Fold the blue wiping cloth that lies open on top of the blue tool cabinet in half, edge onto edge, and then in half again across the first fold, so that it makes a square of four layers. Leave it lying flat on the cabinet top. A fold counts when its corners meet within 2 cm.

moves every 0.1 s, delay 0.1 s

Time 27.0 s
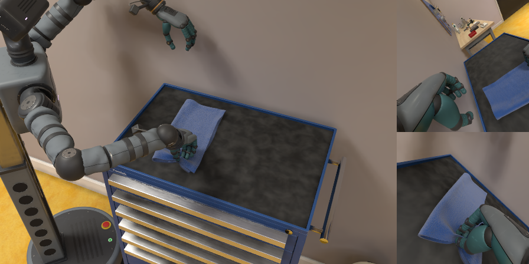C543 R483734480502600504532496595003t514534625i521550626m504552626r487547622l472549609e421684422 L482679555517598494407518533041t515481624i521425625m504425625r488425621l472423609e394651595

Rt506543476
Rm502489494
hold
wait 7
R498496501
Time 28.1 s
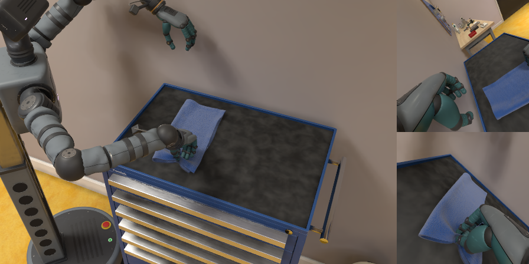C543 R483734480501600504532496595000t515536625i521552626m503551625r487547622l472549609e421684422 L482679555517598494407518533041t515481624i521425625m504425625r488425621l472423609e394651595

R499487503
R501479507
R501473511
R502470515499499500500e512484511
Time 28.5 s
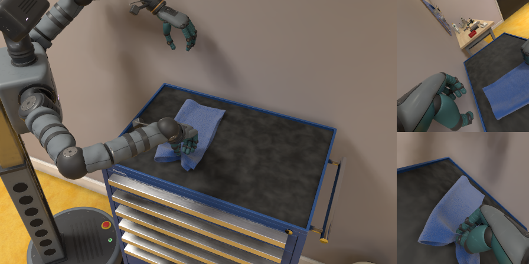C543 R484728481501600503532496595000t515536625i521552626m503551625r487547622l472549609e421683422 L483679555516598494407517533041t515481624i521425625m504425625r488425621l472423609e393651595

R505469519e515480515
R507470523499500500500
R507473526
R508475528499500500500
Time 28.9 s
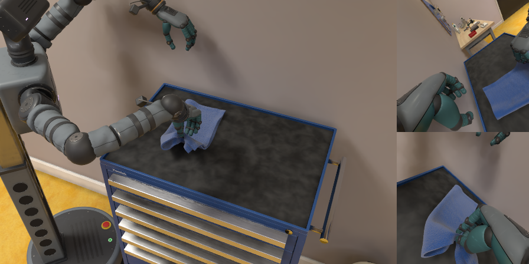C543 R487715490501600502531498595000t515536625i521552626m503551625r487547622l472549609e427675428 L483679555517598494407518532041t515481624i521425625m504425625r488425621l472423609e393651595

R508478529
R508482530499500500500
R508485530
R508489529
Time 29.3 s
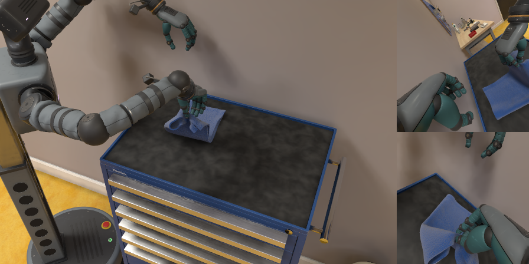C543 R491706503500600500531500595000t515536625i521552626m503551625r487547622l472549609e433669438 L483679555517598494407518533041t515481624i521425625m504425625r488425621l472423609e393651595

R507492525500500500500
R503496514
hold
R498499500
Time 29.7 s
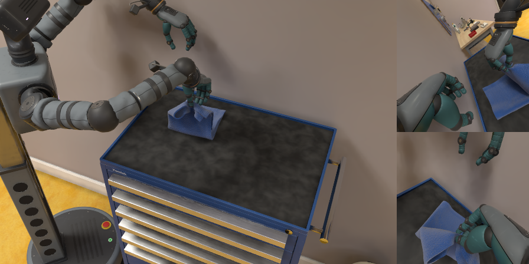C543 R494704511499600500531500595000t515536625i521552626m503551625r487547622l472549609e438666447 L483679555517598494407518532041t515481624i521425625m504425625r488425621l472423609e393651595

hold
hold
hold
hold
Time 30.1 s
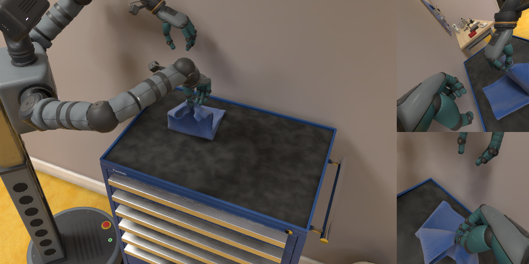C543 R494704511500600501531500595000t515536625i521552626m503551625r487547622l472549609e438666446 L482679554517598494407518533041t515481624i521425625m504425625r488425621l472423609e393651595

hold
hold
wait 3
R503505511
R507511521e510500520
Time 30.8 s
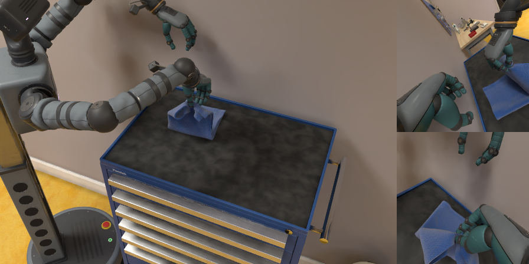C543 R494704512500600501531499595000t515536625i521552626m503551625r487547622l472549609e438666446 L482679555517598494407518533041t515481624i521425625m504425625r488425621l472423609e393651595

R508518526501500499500e512502522
R508521524
R507524521
R506525519501500499500
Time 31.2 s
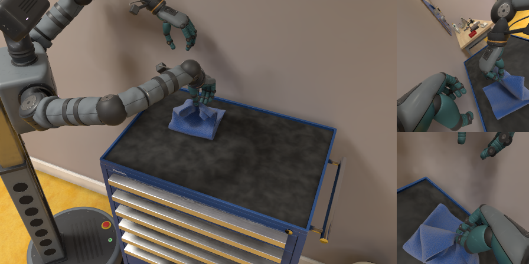C543 R498712522500600501531499595000t515536625i521552626m503551625r487547622l472549609e442667454 L483679555517598494407518532041t515481624i521425625m504425625r488425621l472423609e393651595

R504525515
R503523512501500499500
R502520510
R501518508501500500500
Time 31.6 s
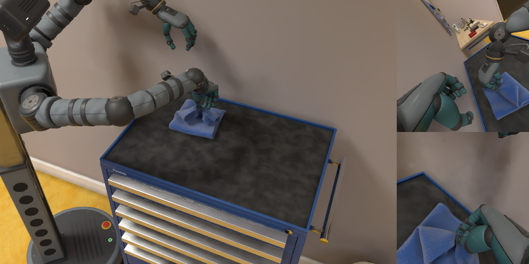C543 R501723529501600503531497595000t515536625i521552626m503551625r487547622l472549609e445672460 L483679555517598494407518533041t515481624i521425625m504425625r488425621l472423609e393651595

R500516507
R499513505
R499507502
hold
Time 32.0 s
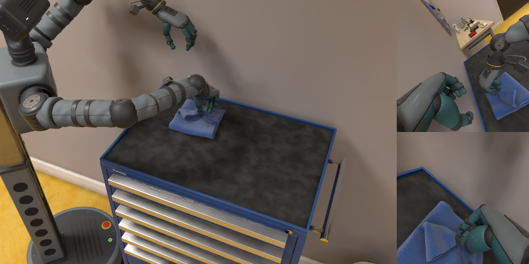C543 R502730531501600503531497595000t515536625i521552626m503551625r487547622l472549609e447676462 L483679555517598494407518533041t515481624i521425625m504425625r488425621l472423609e393651595

hold
R498500501t506541478i497474487
R499500502t504528487i499485493m501498497r499507501l498507501
Rt501501498i500507499m501513500r499521502l498516502
R498499502t499481500i499521500m501522500r500526500l500527500
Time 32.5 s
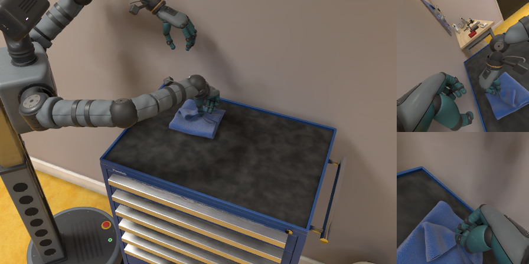C543 R502730532501600503531497595001t515537624i525551626m503554625r487551623l471553610e447676463 L483679555517598494407518533041t515481624i521425625m504425625r488425621l472423609e393651595

Rt500477501i497523500r500518499l502521499
R498498501t500477500i497521499m500514500r501508498
R498497500t500489499i498509499m500506500r501506499l501505499
Rt500499500i499502500e500497504
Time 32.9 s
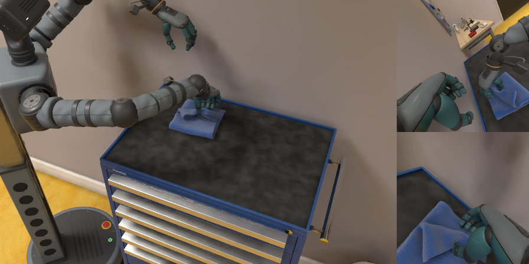C543 R502730532501600503531497595047t515514624i521577625m504576625r487573622l472577610e447676463 L483679555517598494407518533041t515481624i521425625m504425625r488425621l472423609e393651595

Rt500503500
hold
Rt500502500
hold
R497499501
R497498505
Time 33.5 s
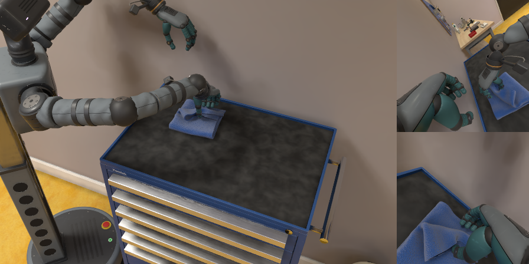C543 R502729532501600503531497595046t515516624i521577626m504577625r488578622l472579609e447675463 L483679555517598494407518533041t515481624i521425625m504425625r488425621l472423609e393651595

R496497510
R496496512
R496495512
R495495512
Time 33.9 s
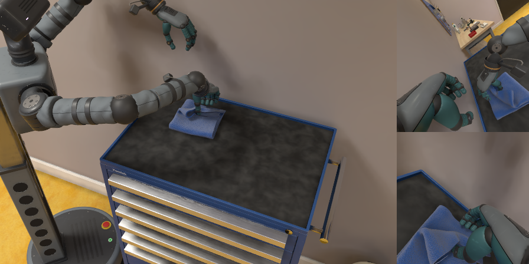C543 R501728535501600503531497595046t515517624i521577626m504577625r488578622l472579609e447674465 L483679555517598494407518533041t515481624i521425625m504425625r488425621l472423609e393651595

R495494512
R494492513
R494491512
R494489511
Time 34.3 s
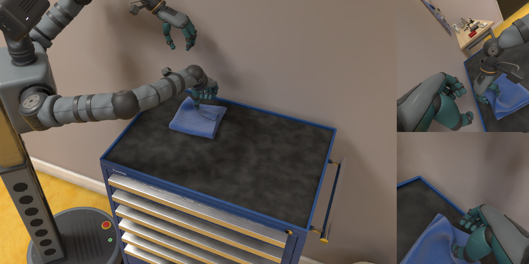C543 R500726541501600503531497595046t515517624i521577626m504577625r488578622l472579609e447673469 L483679555517598494407518533041t515481624i521425625m504425625r488425621l472423609e393651595

R494487510
R493484508
R493484506
R495490504
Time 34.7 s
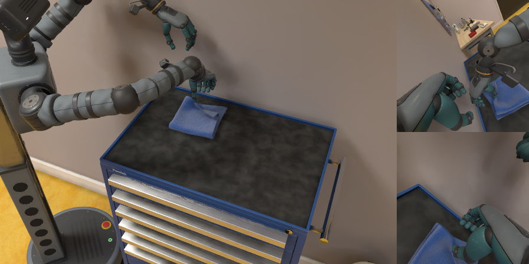C543 R498720545501600503531497595046t515517624i521577626m504577625r488578622l472579609e447670471 L483679555517598494407518533041t515481624i521425625m504425625r488425621l472423609e393651595

R497496501
hold
hold
R498500500
hold
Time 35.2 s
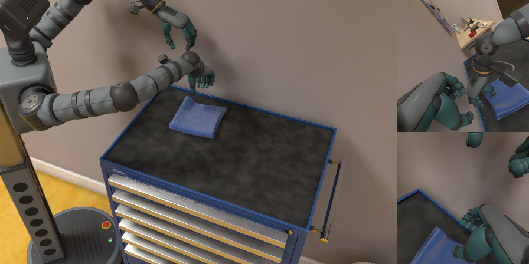C543 R497718546501600503531497595046t515517624i521577626m504577625r488578622l472579609e447669471 L483679555517598494407518533041t515481624i521425625m504425625r488425621l472423609e393651595

hold
R497500500
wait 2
R489501495e497495493
R479503490
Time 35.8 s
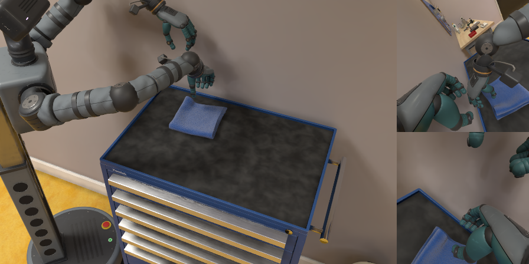C543 R496718545501600503531497595046t515517624i521577626m504577625r488578622l472579609e447669471 L483679555517598494407518533041t515481624i521425625m504425625r488425621l472423609e393651595

R477507489
R480513490
R486516493
R491518496
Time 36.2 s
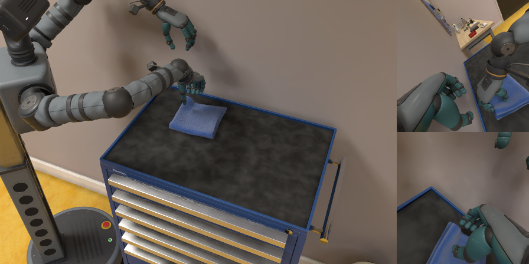C543 R488723540501600503531496595046t515517624i521577626m504577625r488578622l472579609e444667462 L482679555517598494407518533041t515481624i521425625m504425625r488425621l472423609e393651595

R493518498
R495517499
R496516499
R497514500
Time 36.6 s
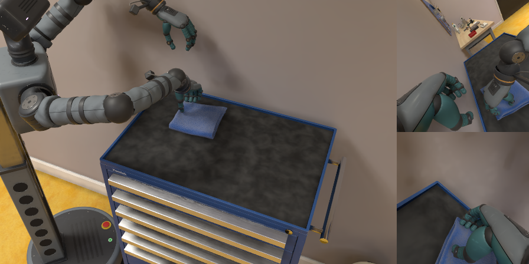C543 R486731540501600503531497595046t515517624i521577626m504577625r488578622l472579609e445669460 L483679555517598494407518533041t515481624i521425625m504425625r488425621l472423609e393651595

R498508500
R498504500
Rm500500501
hold
R498501500e500498503
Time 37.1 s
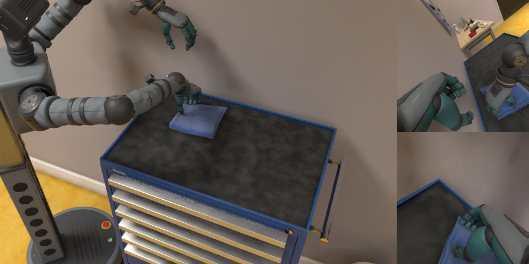C543 R486733540501600504531496595045t515517624i521577626m504577625r488578622l472579609e445671460 L482679555517598494407518533041t515481624i521425625m504425625r488425621l472423609e393651595

R498490500
R496477500
R493465498
R488460494
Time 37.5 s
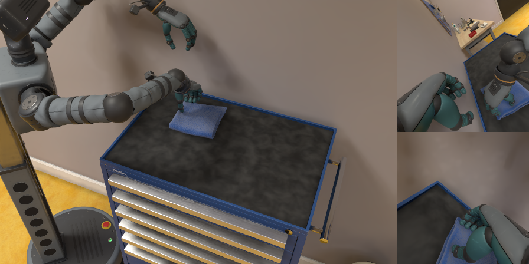C543 R486728539501600503531497595046t515517624i521577626m504577626r488578622l472579609e444668459 L483679555516598494407517533041t515481624i521425625m504425625r488425621l472423609e393651595

R482460489e488481488
R477464485
R474470482
R472477480
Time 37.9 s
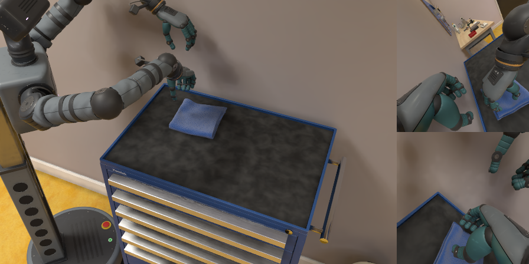C543 R479711535501600504531496595046t515517624i521577626m504577626r488578622l472579609e439660452 L482679555517598494407518533041t515481624i521425625m504425625r488425621l472423609e393651595

R471484479
R470490479
R470495480e484503477
R473499482e485504480
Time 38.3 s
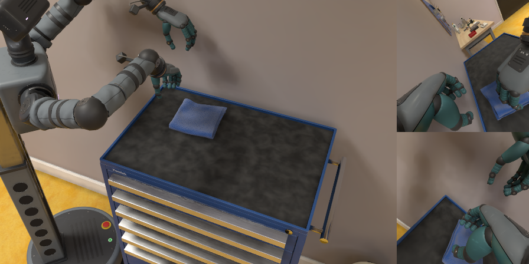C543 R467704525501600504531496595046t515517624i521577626m504577626r488578622l472579609e431660440 L482679555517598494407518533041t515481624i521425625m504425625r488425621l472423609e393651595

R483500489
hold
hold
hold
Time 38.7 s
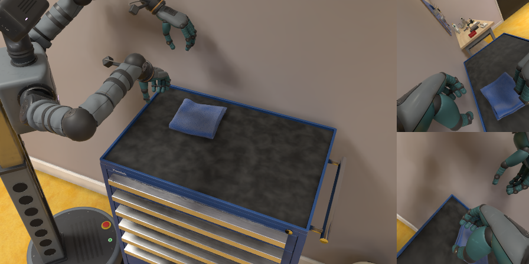C543 R460704519501600504531496595046t515517624i521577626m504577626r488578622l472579609e427661434 L482679555517598494407518533041t515481624i521425625m504425625r488425621l472423609e393651595

hold
hold
hold
hold
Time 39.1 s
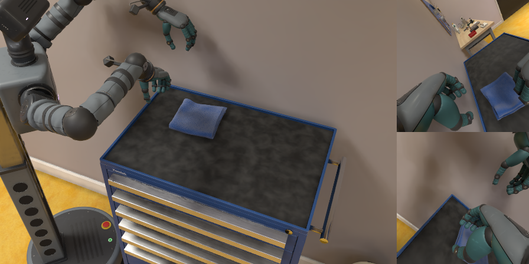C543 R460704520501600503531497595046t515517624i521577626m504577626r488578622l472579609e427661434 L482679555517598494407518533041t515481624i521425625m504425625r488425621l472423609e393651595

hold
R498500501
hold
hold
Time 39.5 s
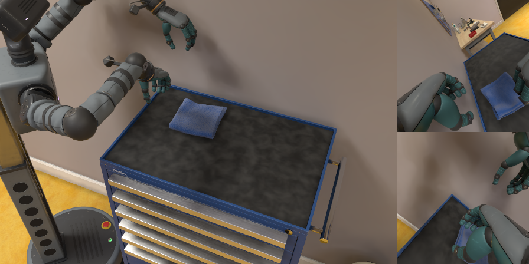C543 R460704520501600503531497595046t515517624i521577626m504577626r488578622l472579609e427661434 L483679555517598494407518533041t515481624i521425625m504425625r488425621l472423609e393651595

hold
hold
hold
hold
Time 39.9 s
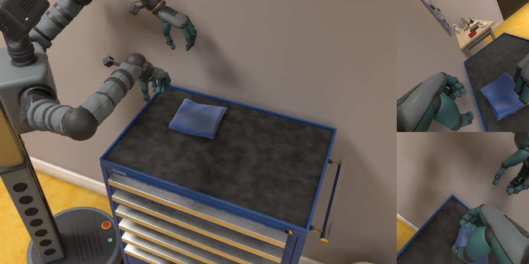C543 R460704520501600503531497595046t515517624i521577626m504577626r488578622l472579609e427661434 L482679555517598494407518533041t515481624i521425625m504425625r488425621l472423609e393651595

done
